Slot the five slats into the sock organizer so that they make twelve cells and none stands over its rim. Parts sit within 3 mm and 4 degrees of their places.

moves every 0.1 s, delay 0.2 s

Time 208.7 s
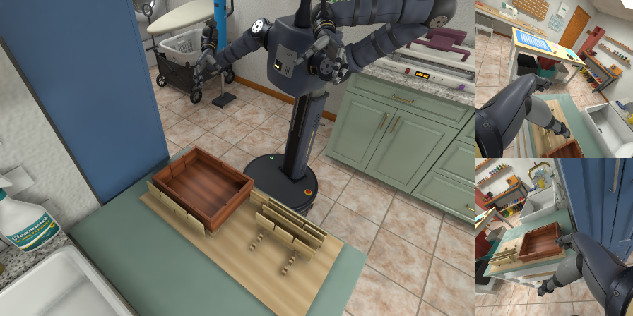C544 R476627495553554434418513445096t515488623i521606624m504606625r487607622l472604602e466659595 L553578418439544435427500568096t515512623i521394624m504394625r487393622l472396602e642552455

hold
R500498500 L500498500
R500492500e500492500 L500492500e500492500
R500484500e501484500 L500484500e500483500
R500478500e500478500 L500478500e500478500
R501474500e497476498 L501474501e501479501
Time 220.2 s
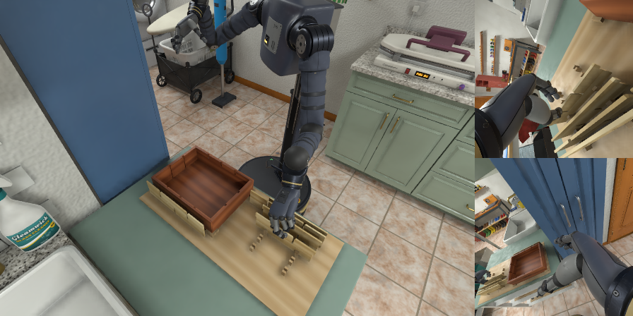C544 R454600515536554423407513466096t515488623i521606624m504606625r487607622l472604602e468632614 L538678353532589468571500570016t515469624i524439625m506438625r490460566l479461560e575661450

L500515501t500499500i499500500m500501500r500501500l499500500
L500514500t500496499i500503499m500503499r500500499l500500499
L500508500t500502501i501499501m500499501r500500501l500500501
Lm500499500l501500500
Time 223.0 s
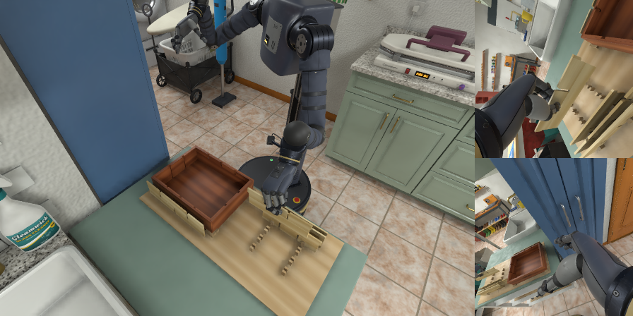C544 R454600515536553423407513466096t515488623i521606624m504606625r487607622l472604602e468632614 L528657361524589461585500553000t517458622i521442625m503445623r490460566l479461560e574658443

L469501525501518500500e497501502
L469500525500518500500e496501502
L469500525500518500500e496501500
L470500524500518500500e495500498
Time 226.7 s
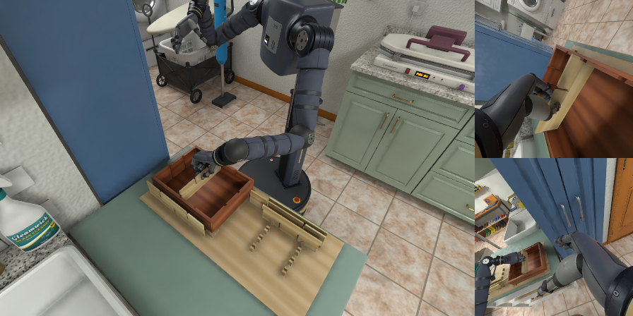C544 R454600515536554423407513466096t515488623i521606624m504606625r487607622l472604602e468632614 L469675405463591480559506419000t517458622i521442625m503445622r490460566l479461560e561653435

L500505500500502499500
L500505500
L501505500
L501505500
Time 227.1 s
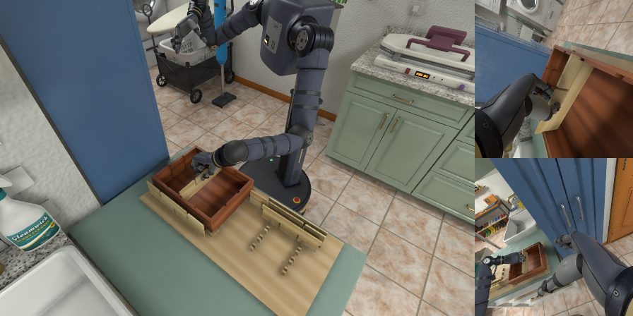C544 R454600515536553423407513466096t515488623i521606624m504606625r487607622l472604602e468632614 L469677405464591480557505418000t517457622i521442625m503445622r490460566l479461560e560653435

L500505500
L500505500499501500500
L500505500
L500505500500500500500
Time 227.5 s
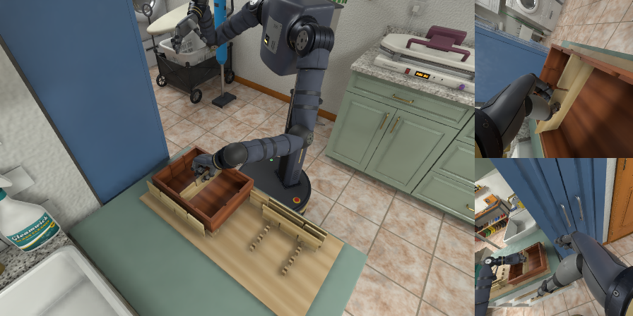C544 R454600515536554423407513466096t515488623i521606624m504606625r487607622l472604602e468632614 L469679405463591480557505418000t517457622i521442625m503445622r490460566l479461560e560654436

L500505500
L500505500
L500505500
L500505500
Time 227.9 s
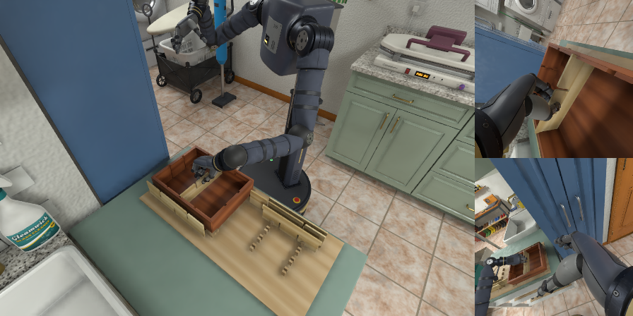C544 R454600515536554423407513466096t515488623i521606624m504606625r487607622l472604602e468632614 L469682405463591480556505418000t517457622i521442625m503445622r490460566l479461560e560654436

L500504500
hold
hold
Lt501491496i500505498m500503498
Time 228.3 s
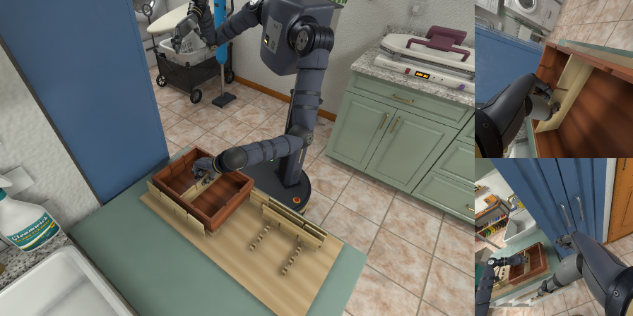C544 R454600515536553423407513466096t515488623i521606624m504606625r487607622l472604602e468632614 L469683405463591480556505418000t517457622i521442625m503445622r490460566l479461560e560654437

Lt501500500i500501500m500501500
Lt500502500i500499500m500499500
Lt500502500i500497500m500497500
Lt500503500i499496500m500496500
Lt500503500i499496500m499496500
Lt500506501i500498500m500497501
Lt499507501i502499500m502497502
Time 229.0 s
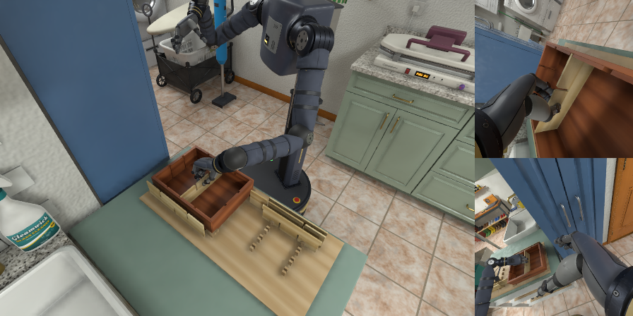C544 R454600515536553423407513466096t515488623i521606624m504606625r487607622l472604602e468632614 L469684405463591480557505418006t517461623i520438626m503442623r490460566l479461560e560654437

Lt498506501i503500500m503497502
Lt498505501
L500495500m502498501
L500487500i501499500
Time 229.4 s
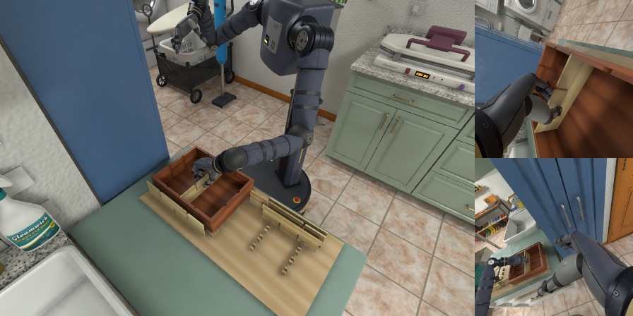C544 R454600515536553423407513466096t515488623i521606624m504606625r487607622l472604602e468632614 L469684405463591480557505418016t516468624i522436626m505438625r490460566l479461560e560654437

L500479500500499500500
L500472500500497500500m500499500
L504471499500492500500
L508475498500486500500e506504505
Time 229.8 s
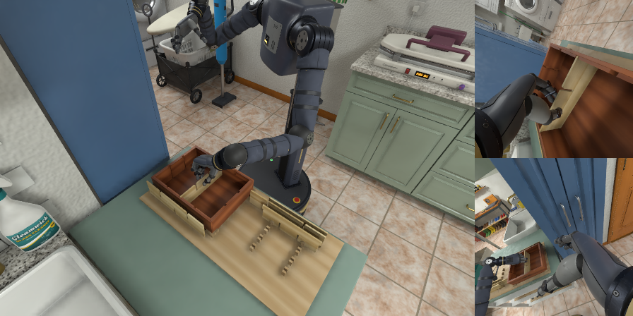C544 R454600515536554423407513466096t515488623i521606624m504606625r487607622l472604602e468632614 L469677405464591480557505418019t515470624i523436626m506436625r490460566l479461560e560653435

L514482497500482499500
L518486495500481499500
L520491494500481499500
L522495494500481500500
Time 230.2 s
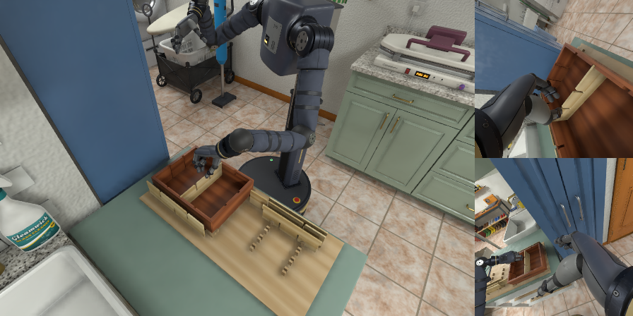C544 R454600515536553423407513466096t515488623i521606624m504606625r487607622l472604602e468632614 L474667404470591472574504433019t515470624i524436626m506436625r490460566l479461560e565655437

L523497493500481500500
L523499493500481499500e512508517
L522500493500481499500
L522500493500480499500
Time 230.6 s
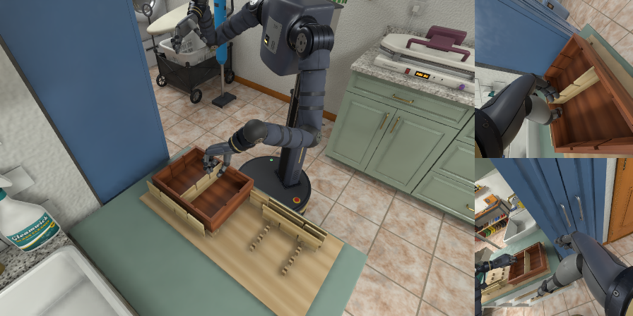C544 R454600515536553423407513466096t515488623i521606624m504606625r487607622l472604602e468632614 L484665400479591465590504457019t515470624i524436626m506436625r490460566l479461560e571658444

L522499493500480499500
L522500493500481499500
L522500492500481499500
L522500492500481499500e501505517
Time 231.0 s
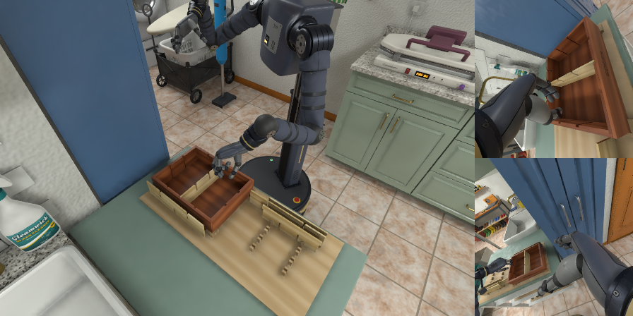C544 R454600515536553423407513466096t515488623i521606624m504606625r487607622l472604602e468632614 L493665397490592461598503481019t515470624i524436626m506436625r490460566l479461560e575660449

L522499492499481499500
L522500493499481499500
L523500492500481499500
L523502492500481499500
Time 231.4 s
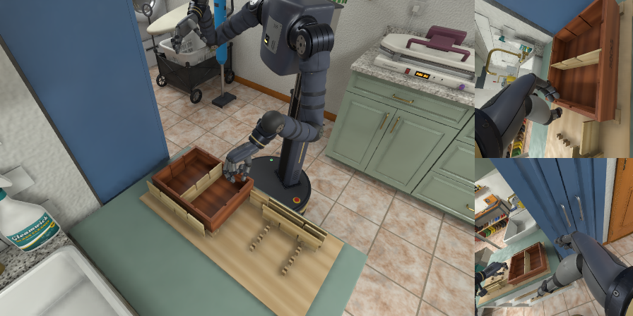C544 R454600515536553423407513466096t515488623i521606624m504606625r487607622l472604602e468632614 L503665394502592460599502510019t515470624i524436626m506436625r490460566l479461560e576662456

L522504492500481499500e509500505
L521506493500481499500e511500504
L520508493500481499500e509500505
L519512493500480499500e510500505
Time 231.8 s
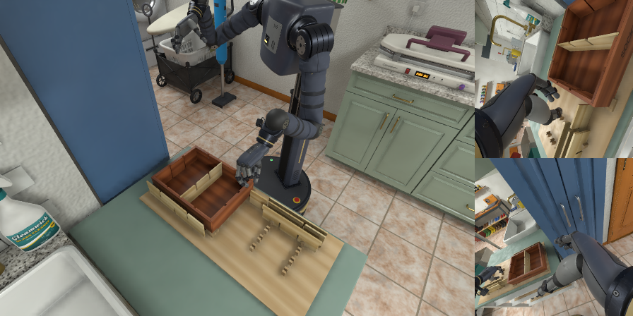C544 R454600515536553423407513466096t515488623i521606624m504606625r487607622l472604602e468632614 L514666390515592463591501541019t515470624i524436626m506436625r490460566l479461560e579663461

L515516494500482499500e509500504
L509520496500485499500e508500504
L504517498500490500500e506499502
hold
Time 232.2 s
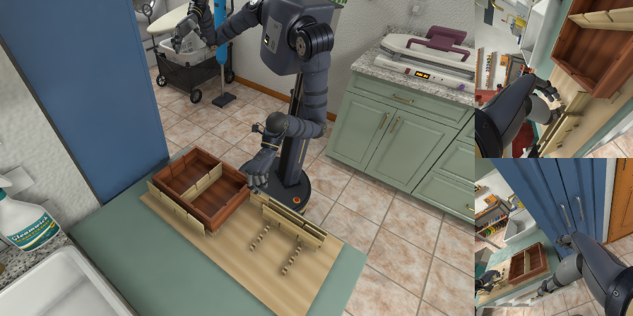C544 R454600515536554423407513466096t515488623i521606624m504606625r487607622l472604602e468632614 L522672387526592469576500565019t515470624i524436626m506436625r490460566l479461560e582663463

hold
L500500501
hold
L500504500
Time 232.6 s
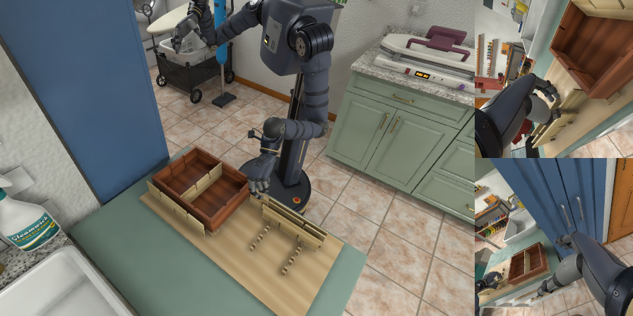C544 R454600515536554423407513466096t515488623i521606624m504606625r487607622l472604602e468632614 L523675387527592471572501569019t515470624i524436626m506436625r490460566l479461560e583663463

L499511499500499500500
L499517500e505499503
L500518500e509498501
L502514499e508498501
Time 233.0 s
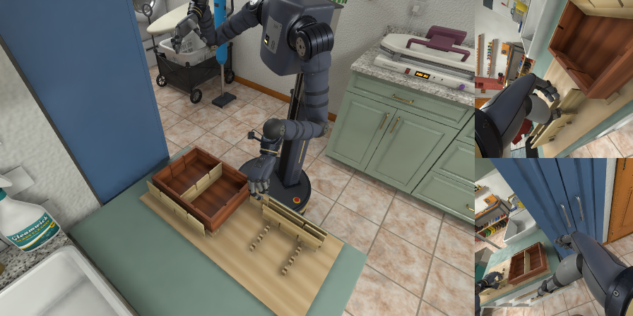C544 R454600515536553423407513466096t515488623i521606624m504606625r487607622l472604602e468632614 L522678387528592471572501570019t515470624i524436626m506436625r490460566l479461560e584663464

L504510498
L505506496
L507503494
L508500494
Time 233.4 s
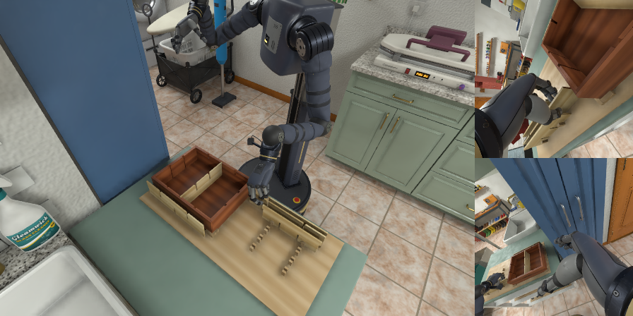C544 R454600515536553423407513466096t515488623i521606624m504606625r487607622l472604602e468632614 L523684387528591471572501570019t515470624i524436626m506436625r490460566l479461560e587662465

L508500494
L508500493
L508500493
L508499493
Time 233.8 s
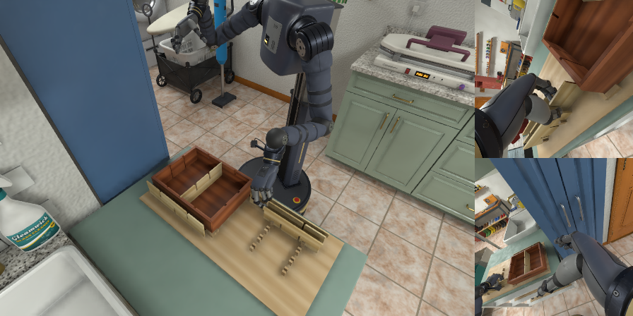C544 R454600515536553423407513466096t515488623i521606624m504606625r487607622l472604602e468632614 L526684384528591471572501570019t515470624i524436626m506436625r490460566l479461560e589662464

L508499493
L509500493
L510501492m500499501
L507501494
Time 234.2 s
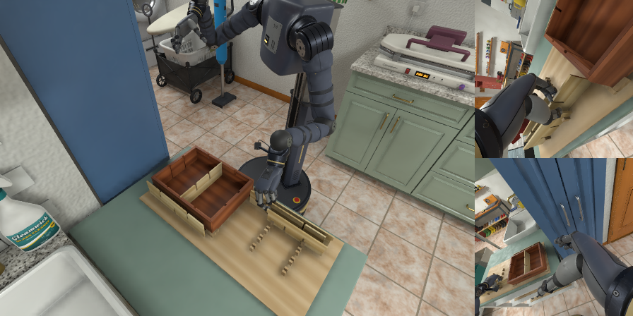C544 R454600515536553423407513466096t515488623i521606624m504606625r487607622l472604602e469632614 L530684381528592471572501570019t515470624i524436626m506436625r490460566l479461560e591661462

L502501498
L499501500
hold
L500501500
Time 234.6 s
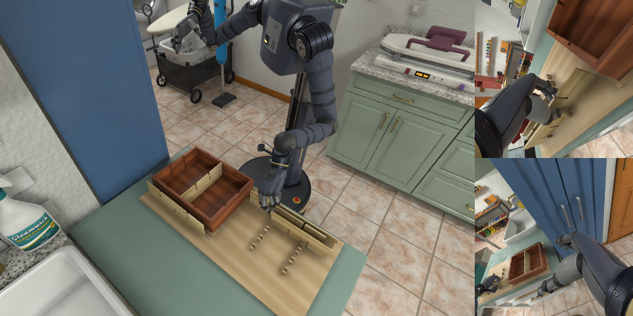C544 R454600515536553423407513466096t515488623i521606624m504606625r487607622l472604602e468632614 L532684380528591471572501570019t515470624i524436626m506436625r490460566l479461560e592660462

Lm500499500
hold
Lt500496500i498504500m498499500
Lt503482496i498511497
Lt503482496m498510496
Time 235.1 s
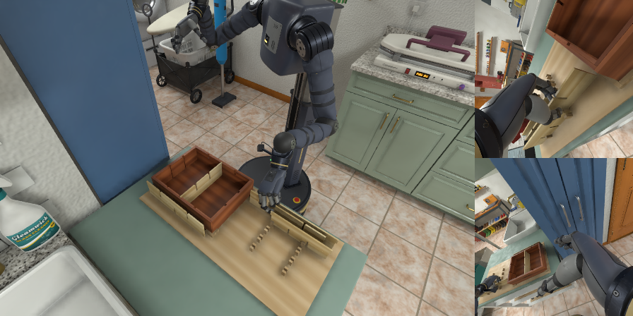C544 R454600515536553423407513466096t515488623i521606624m504606625r487607622l472604602e468632614 L532684380528591471572501570019t515470624i524436626m506436625r490460566l479461560e592660462

Lt503482495i499511496m499511495
Lt503482493i499511496m500510495
Lt503480492i499510496m501510495
Lt502480491m501510495
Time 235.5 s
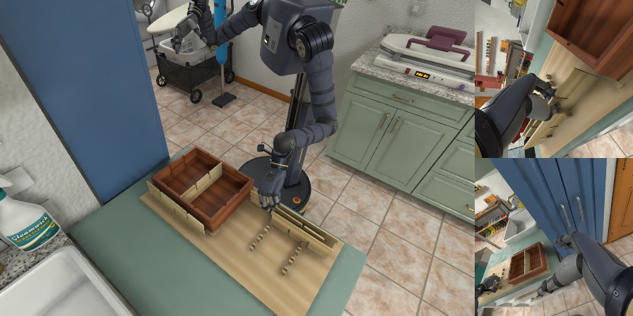C544 R454600515536553423407513466096t515488623i521606624m504606625r487607622l472604602e468632614 L532685380528591471572501570001t517458623i522442624m504442623r490460566l479461560e592660462

hold
Li498511495
Lm500509495
hold
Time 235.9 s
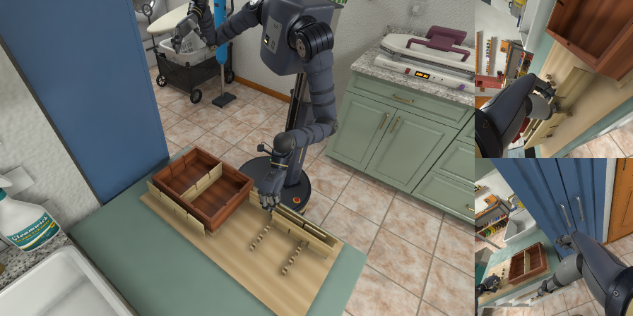C544 R454600515536553423407513466096t515488623i521606624m504606625r487607622l472604602e468632614 L532684380528592471572501570000t517457623i522442624m505443622r490460566l479461560e592660462

hold
L500490500
L501480500
L500468500
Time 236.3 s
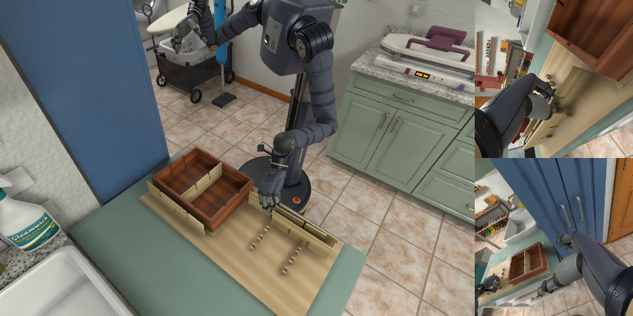C544 R454600515536554423407513466096t515488623i521606624m504606625r487607622l472604602e468632614 L532684380528592471572500570000t517457623i521441624m504444622r490460566l479461560e592660462

L499460501
L498452501499501499500
L495450503499501498500
L480461513499501497500
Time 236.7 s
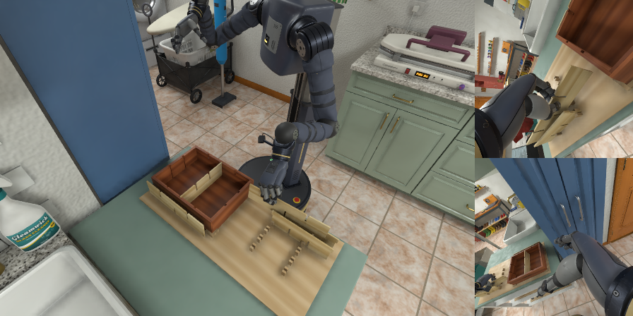C544 R454600515536553423407513466096t515488623i521606624m504606625r487607622l472604602e468632614 L532669380528591470572501570000t517457623i521441624m504444622r490460566l479461560e591659454

L464475523499501498500
L456488529498501498500
L453496531498502498500
L452499531498502498500
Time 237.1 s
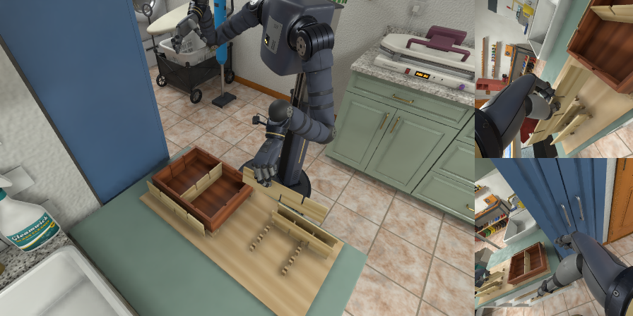C544 R454600515535554423407513466096t515488623i521606624m504606625r487607622l472604602e468632614 L521655386530590468573501568000t518457623i521441624m504444622r490460566l479461560e580658446

L453499530499501498500
L453500529499501498500
L452501529499502498500
L452500530499502498500
